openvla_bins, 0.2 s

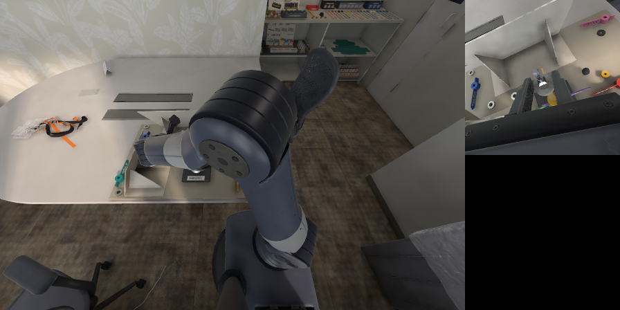R -194 -70 633, 11 -27 96, 99 12 -9, 32. Base. Head 0 56. Camera 778, 0 -56 -83

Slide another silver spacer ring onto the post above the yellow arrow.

129 131 131 128 128 128 0 128 128 128 128 128
